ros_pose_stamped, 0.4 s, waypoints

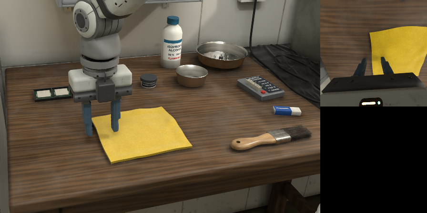R 257 635 769, -1 -1 -100, 75 -66 0, 42. Camera -331 238 1203, 80 37 -48, 44 -90 5
pose: {position: {x: 0.2568, y: 0.6348, z: 0.7693}, orientation: {x: 0.912, y: 0.409, z: -0.004, w: 0.002}}
gripper: {position: 0.0423}

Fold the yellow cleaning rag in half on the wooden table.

pose: {position: {x: 0.2566, y: 0.6345, z: 0.7517}, orientation: {x: 0.912, y: 0.409, z: -0.004, w: 0.002}}
